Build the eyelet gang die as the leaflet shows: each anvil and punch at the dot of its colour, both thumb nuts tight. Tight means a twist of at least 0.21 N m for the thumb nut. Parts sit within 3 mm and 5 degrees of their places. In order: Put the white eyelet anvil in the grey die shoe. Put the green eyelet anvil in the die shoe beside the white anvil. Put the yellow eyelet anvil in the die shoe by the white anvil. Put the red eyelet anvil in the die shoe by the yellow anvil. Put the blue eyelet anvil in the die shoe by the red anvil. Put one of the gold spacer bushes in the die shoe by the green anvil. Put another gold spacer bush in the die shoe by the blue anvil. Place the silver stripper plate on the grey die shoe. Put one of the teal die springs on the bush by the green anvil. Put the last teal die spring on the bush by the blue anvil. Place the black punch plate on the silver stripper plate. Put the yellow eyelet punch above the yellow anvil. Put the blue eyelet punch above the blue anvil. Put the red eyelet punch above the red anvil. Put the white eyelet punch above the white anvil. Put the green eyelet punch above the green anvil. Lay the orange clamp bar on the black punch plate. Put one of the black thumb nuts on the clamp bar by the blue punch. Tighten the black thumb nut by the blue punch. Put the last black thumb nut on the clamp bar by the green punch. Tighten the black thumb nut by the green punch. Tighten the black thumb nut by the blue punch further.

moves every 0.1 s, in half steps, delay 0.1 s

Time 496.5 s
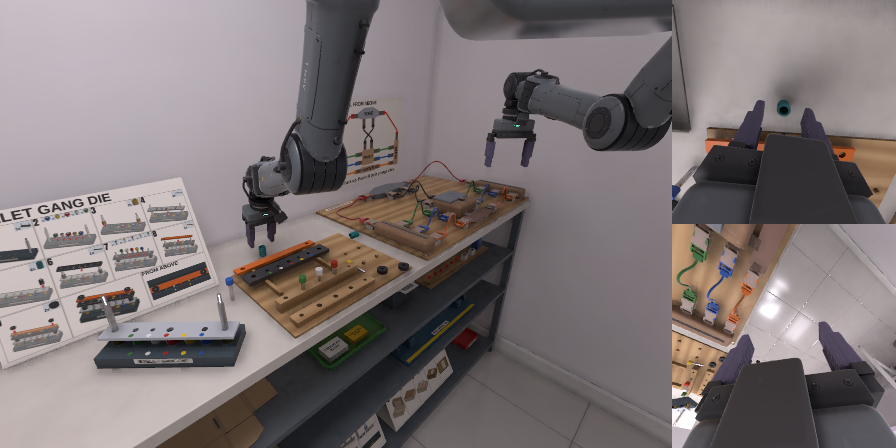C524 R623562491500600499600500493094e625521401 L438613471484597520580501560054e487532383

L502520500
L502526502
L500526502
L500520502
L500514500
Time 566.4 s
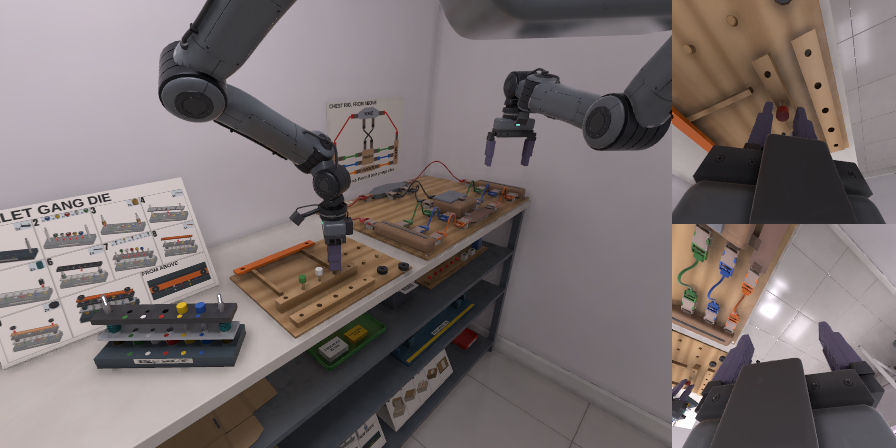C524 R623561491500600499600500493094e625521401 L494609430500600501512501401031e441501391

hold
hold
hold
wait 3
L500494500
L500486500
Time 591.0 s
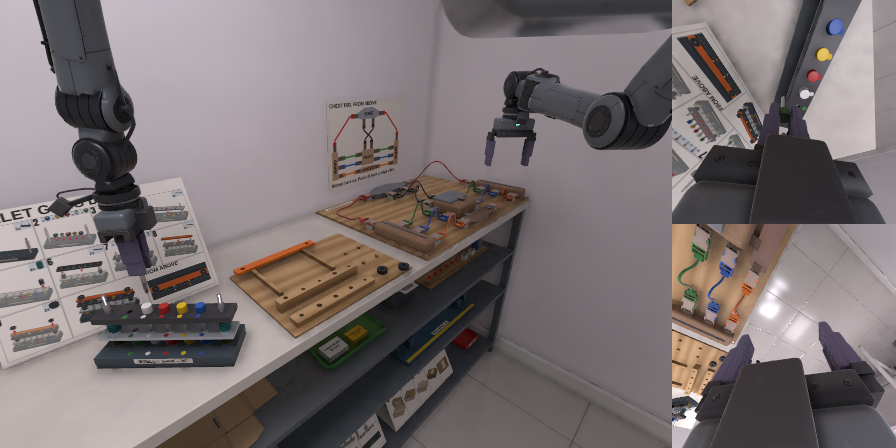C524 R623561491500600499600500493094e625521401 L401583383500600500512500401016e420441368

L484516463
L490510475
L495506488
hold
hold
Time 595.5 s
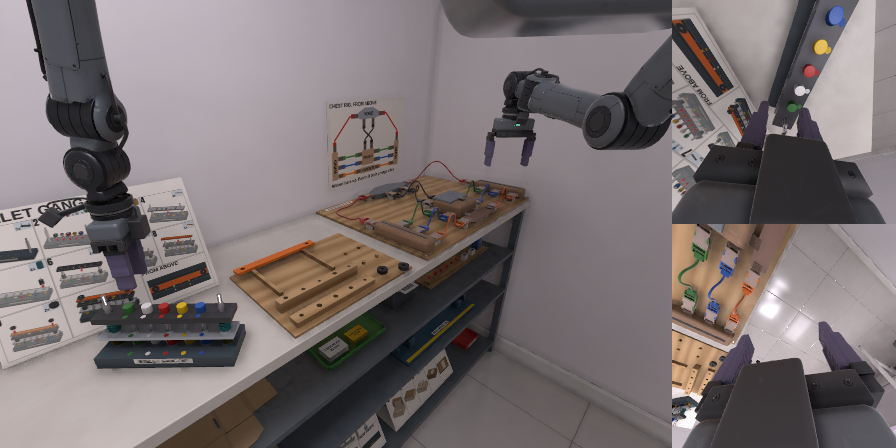C524 R623561491500600499600500493094e625521401 L403586385500600500519500402042e420444369

L549516576500484500500
L549516576500484500500
L551514575500484500500
L551516573500484500500
L551518573500484500500
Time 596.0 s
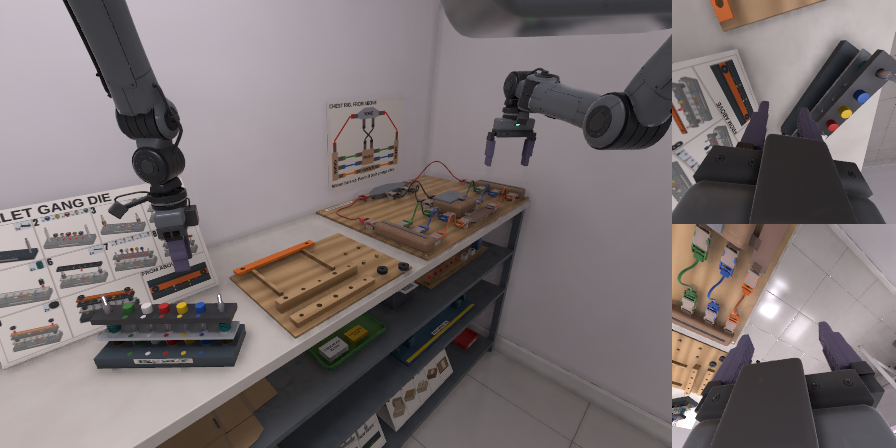C524 R623561491500600499600500493094e625521401 L416590404500600500533500405042e420451371

L549516574500484500500
L551514573500484500500
L551516573500484500500
L551518575500484500500
L551518575500486500500e520554540
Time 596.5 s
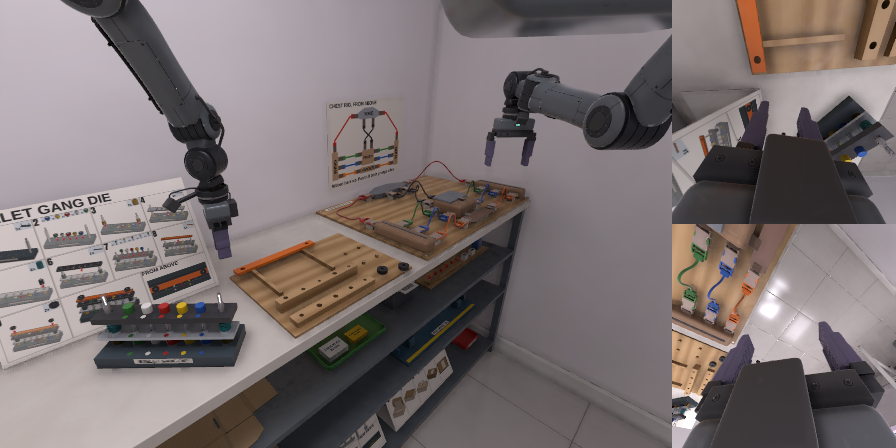C524 R623561491500600499600500493094e625521401 L430595424500600500547500412042e422466376

L551516575500486500500
L550512578500484500500
L549514574500484500500
L549516576500484500500
L545522574500484502500
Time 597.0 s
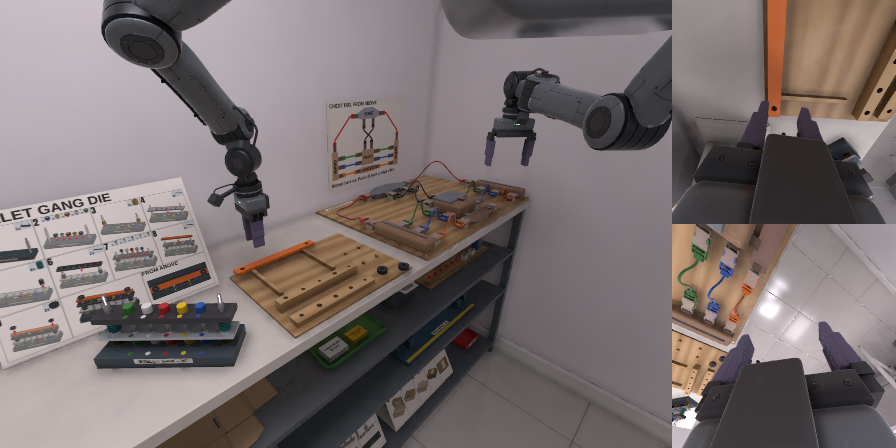C524 R623561491500600499600500493094e625521401 L443599445500600500559500420042e429481388

L540538564500486502500
L531556547500490500500
L518562524500494500500
L505558508
L500544500
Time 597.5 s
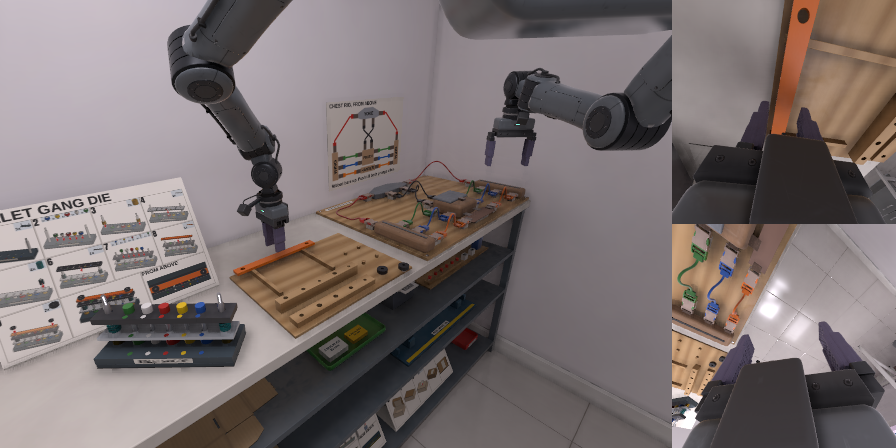C524 R623561491500600499600500493094e625521401 L452612458500600500567500426042e442495401

L500532500
L500522500
L500516500
L500508500
hold
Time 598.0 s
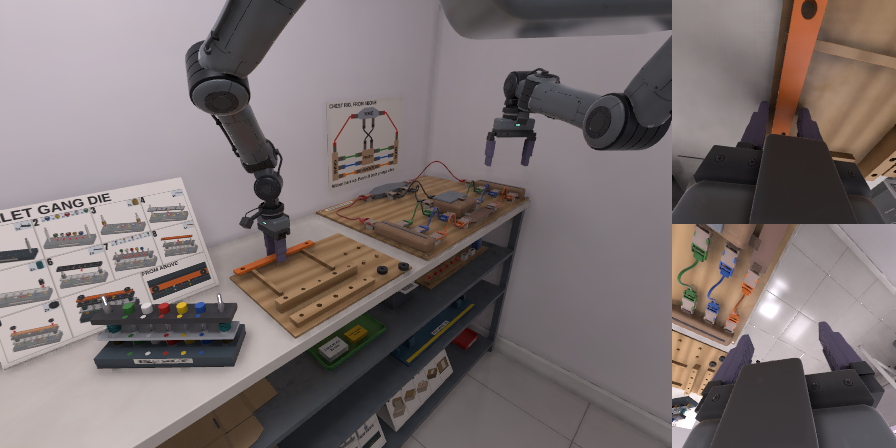C524 R623561491500600499600500493094e625521401 L452619458499600500567500426042e447500403

hold
L498500500500500500460
L500500500500500500460
L500500500500500500460
hold
L500500500500500500466
hold
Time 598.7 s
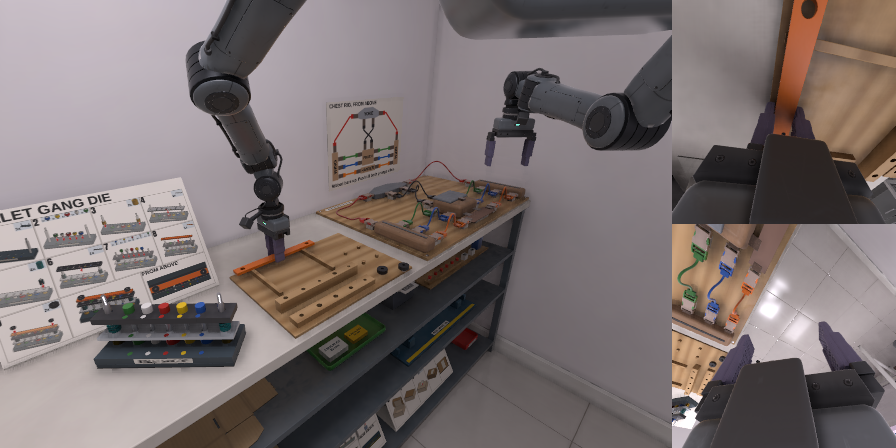C524 R623561491500600499600500493094e625521401 L452619458499600500567500426025e448500403

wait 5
L500496500
L500488498
L500474496
L497458494
L501436492
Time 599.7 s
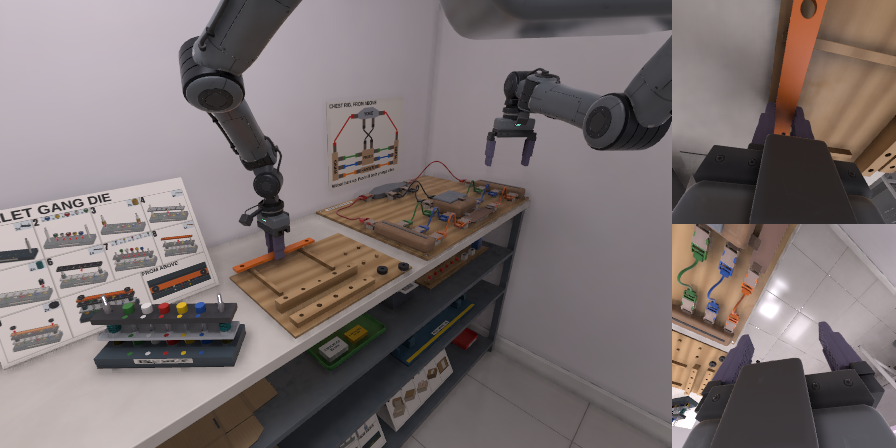C524 R623561491500600499600500493094e625521401 L452614457499600500567501426025e444497401

L501422486
L496422476500504500500
L490430463500508498500
L481446450500514498500
L472462438500520500500
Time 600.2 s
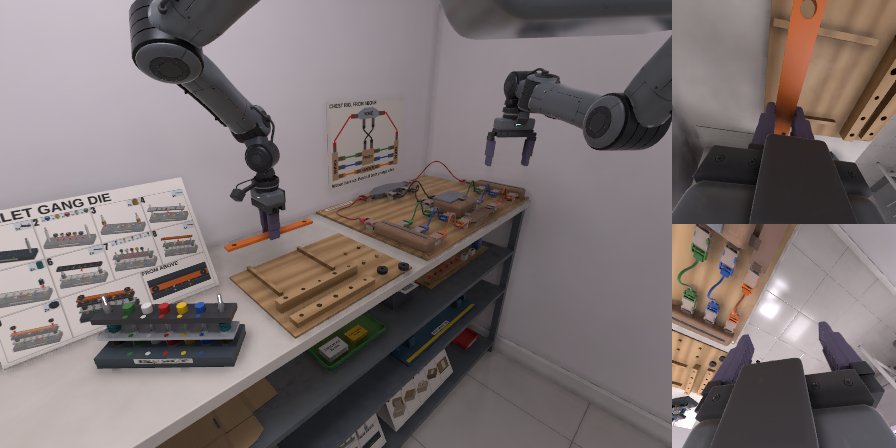C524 R623561491500600499600500493094e625521401 L451597450499600501564501423025e433486393

L467474431498522500500
L465482431498524500500
L463486431500524500500
L465486429500524500500
L463484429500524500500
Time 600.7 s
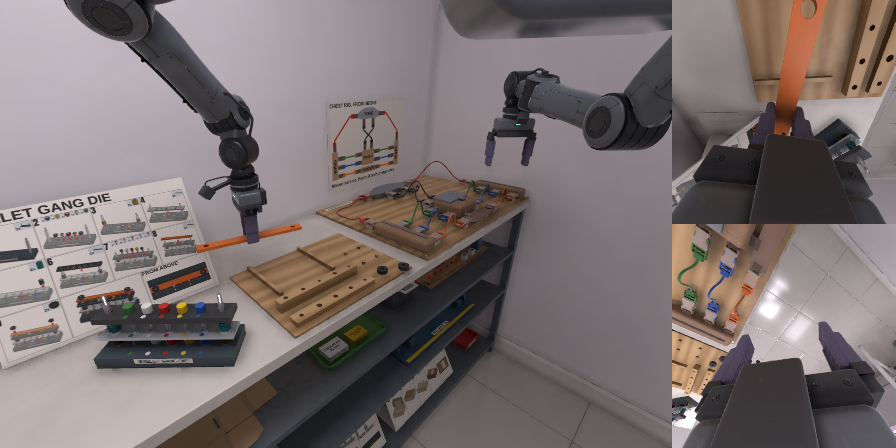C524 R623561491500600499600500493094e625521401 L442591431499600500545501411025e424472381

L465484429500524500500
L465486429500524500500
L465486429500524500500
L467486429500524500500
L467486429498524500500
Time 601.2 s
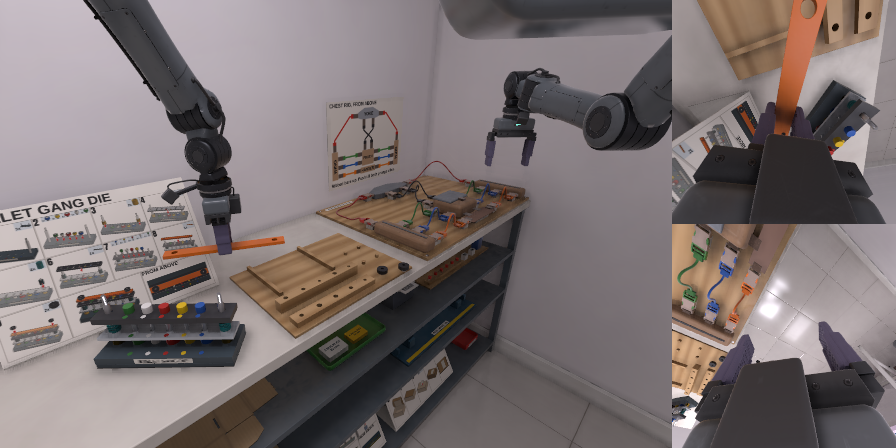C524 R623561491500600499600500493094e625521401 L432588412499600501523501403025e420457373

L465484427498524500500
L463484427500522500500
L463490425500518500500
L463496427500514500500
L463502429e501484488
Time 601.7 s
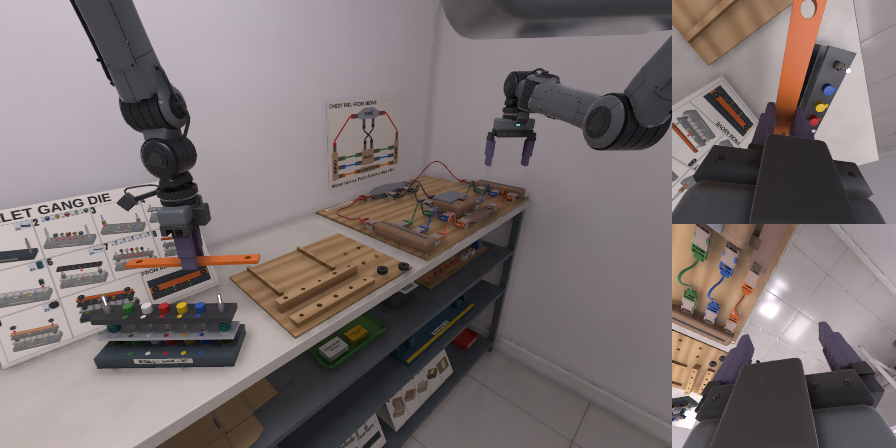C524 R623561491500600499600500493094e625521401 L423585392500600500503500400025e420444369

L463506431500502500500
L468508443
L474508454
L486514475
L493516493
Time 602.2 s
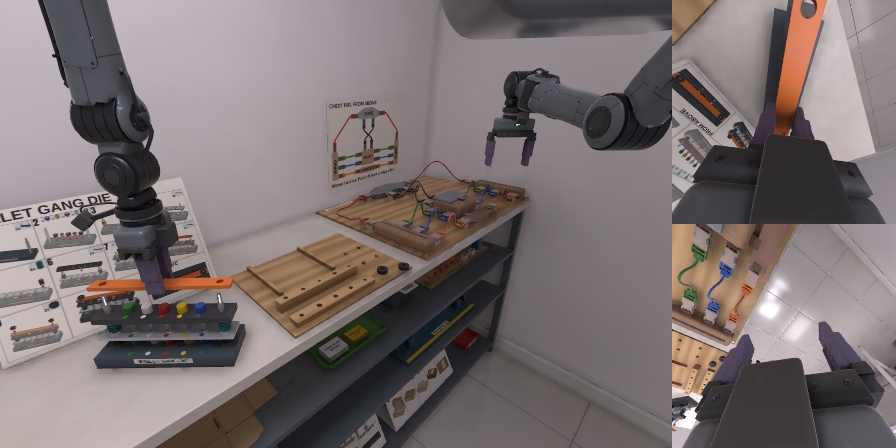C524 R623561491500600499600500493094e625521401 L415587376500600500500500400025e420442367

L498510500
L498502500
hold
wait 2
L498500502
L498506502
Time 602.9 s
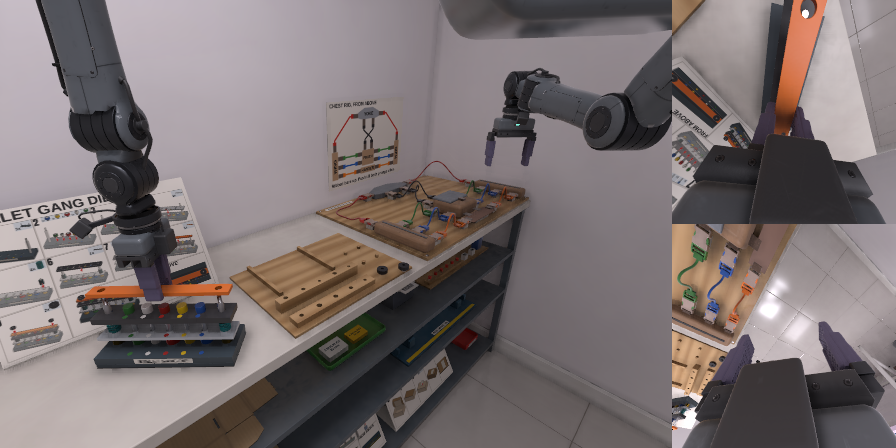C524 R623561491500600499600500493094e625521401 L414590376500600500501500400025e420445368

L498508500
L498510500
L498512500
L500512500
L498510500
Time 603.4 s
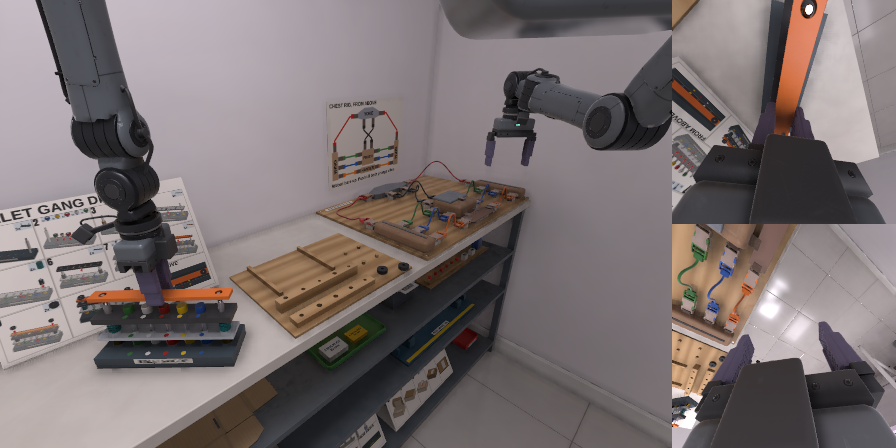C524 R623561491500600499600500493094e625521401 L414593376500600500501500400025e419448368

L498508500
L500504500
L500500500
hold
hold
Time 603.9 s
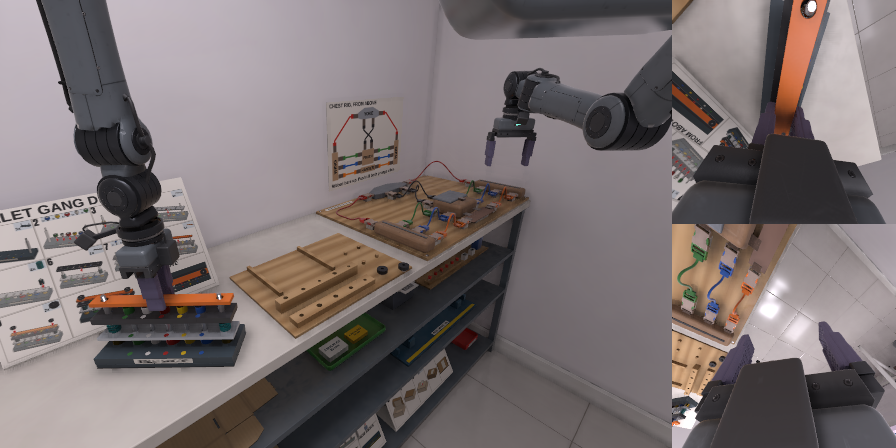C524 R623561491500600499600500493094e625521401 L414595376500600500501500400025e419450368

L500500500
L498502500500502500500
L498502498
L498502498
L500502500
L500502500
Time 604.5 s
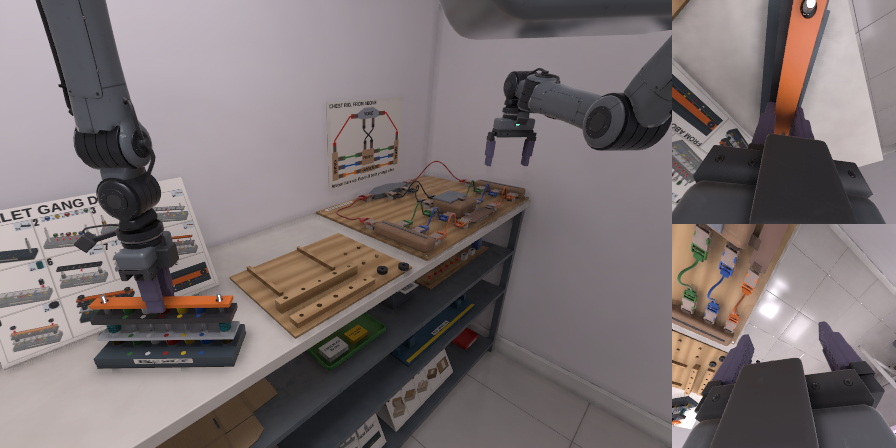C524 R623561491500600499600500493094e625521401 L414596376500600500500500400025e419451368

L500502500
L498502500
hold
L500502500
hold
hold
L500504500500500500518
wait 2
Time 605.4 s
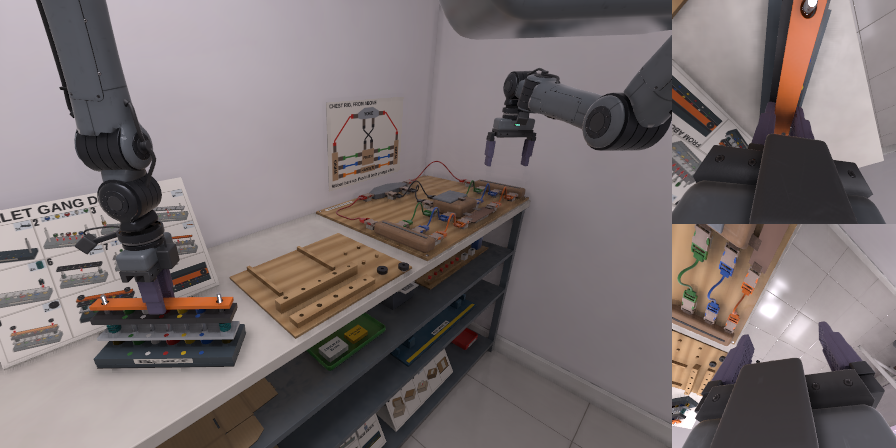C524 R623561491500600499600500493094e625521401 L414597376499600500500500400025e419452369

hold
hold
hold
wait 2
L500480500
L502460502
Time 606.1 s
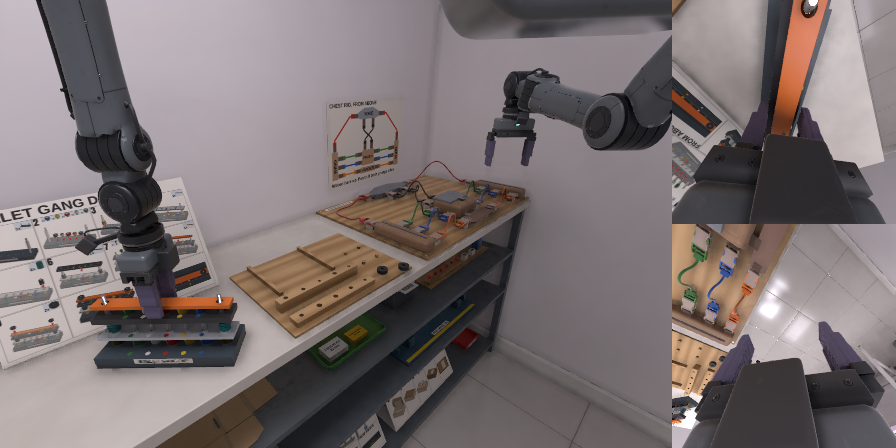C524 R623561491500600499600500493094e625521401 L414597376499600500500500400043e419452369

L513446513
L535446527
L554466541
L565490548
L573502553
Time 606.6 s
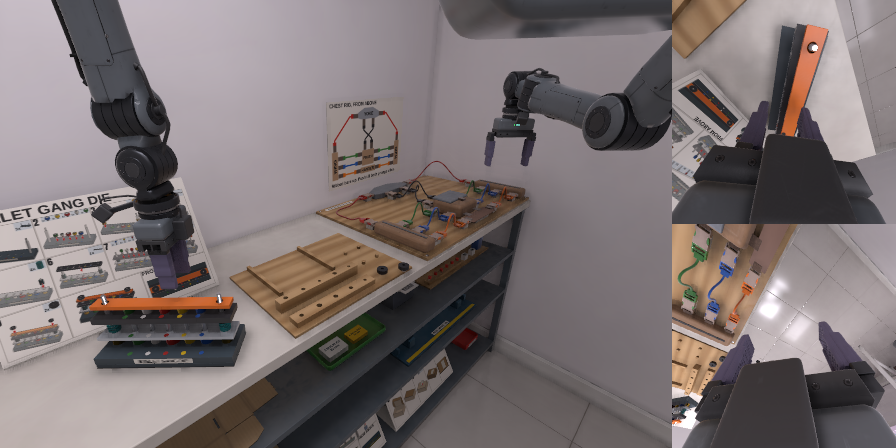C524 R623561491500600499600500493094e625521401 L422586383499600500500500400043e420441368

L574504555
L573506553500498500500
L573508549500496500500
L575512547500492500500
L579514545500490500500
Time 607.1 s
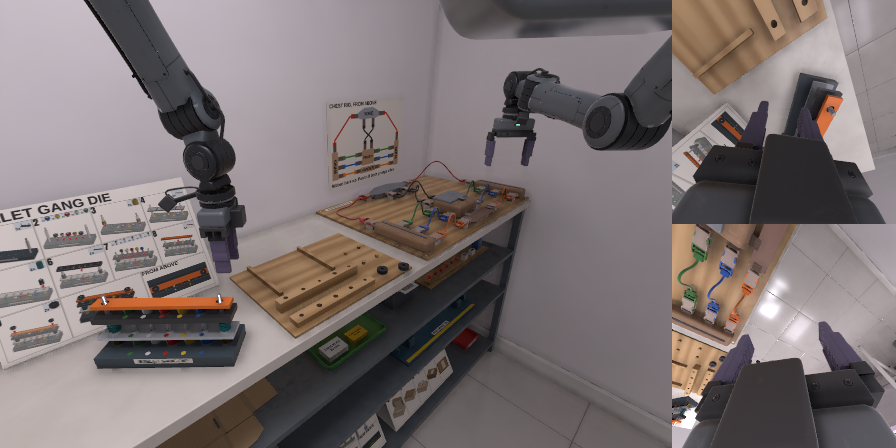C524 R623561491500600499600500493094e625521401 L443587397499600500502500400043e420449370

L580516541500488500500
L580518537500488498500
L580520537500488498500
L580522541500488500500
L580520541500488500500
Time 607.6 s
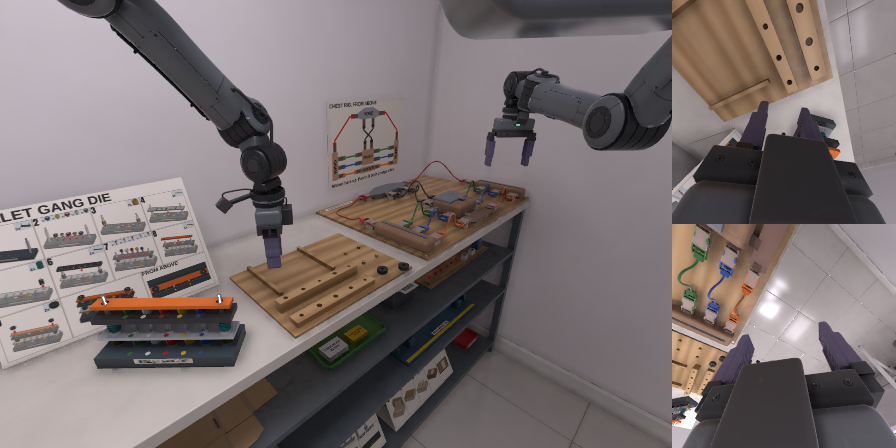C524 R623561491500600499600500493094e625521401 L464592408500600500513500401043e421466375

L578516541500488500500e530566539
L576514539500488502500
L578512541500488500500
L578516539500488500500
L578518541500486500500
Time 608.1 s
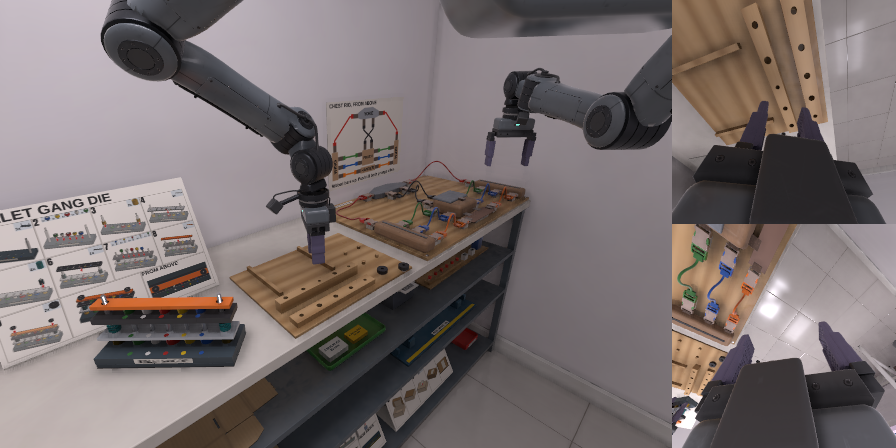C524 R623561491500600499600500493094e625521401 L486596419500600500525500403043e430485386

L578518541500486500500
L578516541500488500500
L580516541500488500500
L582516540500488500500
L582516538500488500500
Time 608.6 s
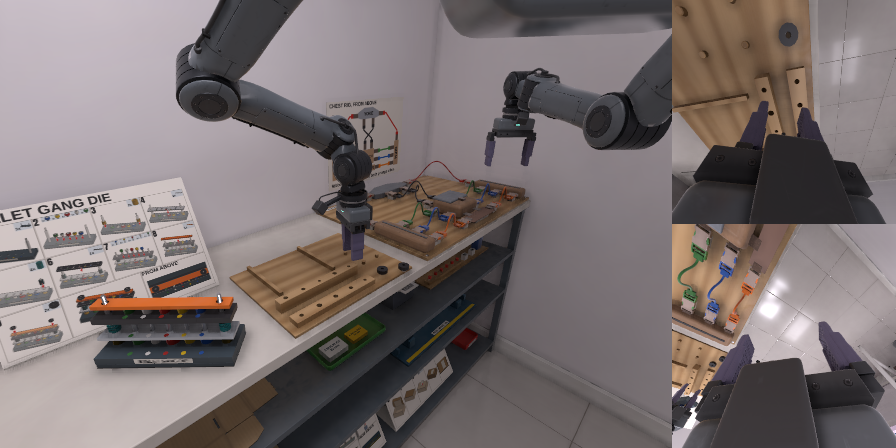C524 R623561491500600499600500493094e625521401 L508601430500600500537500407043e445502397

L580520537500488500500
L569536534500490500500
L555552527502492500500
L529560513
L508556503
